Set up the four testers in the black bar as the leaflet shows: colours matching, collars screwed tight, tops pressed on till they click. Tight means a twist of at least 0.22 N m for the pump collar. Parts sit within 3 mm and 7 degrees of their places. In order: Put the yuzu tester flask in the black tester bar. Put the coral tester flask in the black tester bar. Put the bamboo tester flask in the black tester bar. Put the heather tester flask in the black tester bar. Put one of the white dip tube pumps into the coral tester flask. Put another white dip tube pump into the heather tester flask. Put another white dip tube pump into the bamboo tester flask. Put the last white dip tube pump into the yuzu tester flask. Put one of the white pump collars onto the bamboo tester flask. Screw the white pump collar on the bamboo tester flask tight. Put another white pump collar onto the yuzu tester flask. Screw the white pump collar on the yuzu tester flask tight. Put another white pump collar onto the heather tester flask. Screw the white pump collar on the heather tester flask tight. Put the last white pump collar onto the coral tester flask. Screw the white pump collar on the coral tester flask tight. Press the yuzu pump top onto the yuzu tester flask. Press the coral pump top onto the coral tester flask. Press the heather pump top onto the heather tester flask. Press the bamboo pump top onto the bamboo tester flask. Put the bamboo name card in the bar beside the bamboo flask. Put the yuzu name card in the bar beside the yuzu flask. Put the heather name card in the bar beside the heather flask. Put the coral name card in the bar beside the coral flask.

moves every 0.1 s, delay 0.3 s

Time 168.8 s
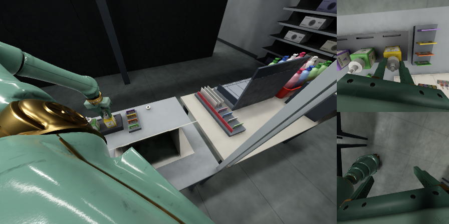C549 R636554167500600500577500436110e610518232 L410631355501600500600499506033e390520312 E539549

L499501499500551500500
L499501499499551500500
L499501500499551500500
L499501499499552500500
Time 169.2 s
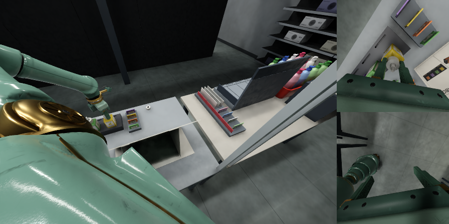C549 R636554167500600500577500436110e610518232 L410631355501600499570499428033e389522311 E539549

L499501499499552500500
L499501499499550500500
L499501499499551500500
L499500499499551500500
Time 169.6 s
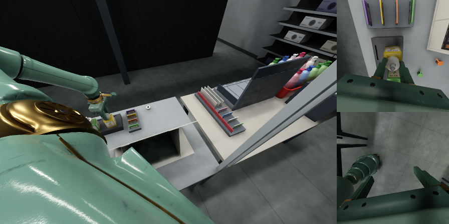C549 R636554167500600500577500436110e610518232 L410631355500600500500500400033e388523310 E539549

L499500499499547500500
L499501499499539501500
L499501499499530501500
L499501499499522501500
